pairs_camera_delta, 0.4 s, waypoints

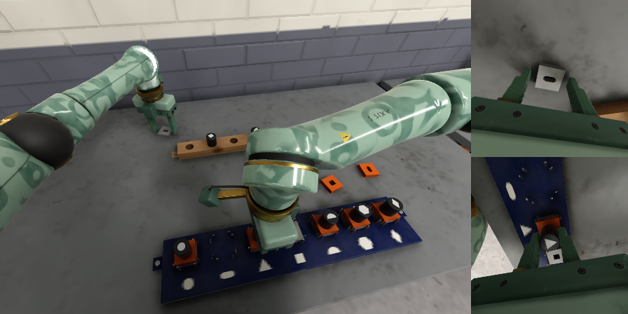R 47 142 367, -1 65 76, -21 -74 64, 29. L -237 -94 641, 1 66 75, 98 16 -15, 60. Base. Head 0 49. Camera 441, 0 -66 -75

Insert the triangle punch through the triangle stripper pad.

R: position x=+0 y=+5 z=+6 rotation rx=+0.1 ry=+0.0 rz=+0.0 grip=-10 | L: position x=+0 y=+3 z=+3 rotation rx=+0.1 ry=+0.0 rz=+0.0 | base forward=+0 left=+0 turn_left=+0.0 | head pan=+0.1 tilt=+0.0
